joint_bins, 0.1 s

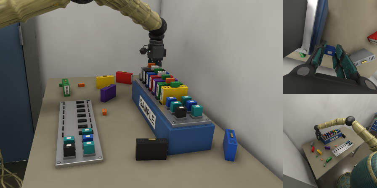R joints 114 0 49 64 -48 -69 43, 889 116 97, 0 0 -100, -6 100 0, 29. Torso joints 556. Base. Camera 542 -950 435, 24 90 -37, 97 -24 5

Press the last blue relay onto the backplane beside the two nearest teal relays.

130 128 128 127 129 126 127 0 128 128 128 128
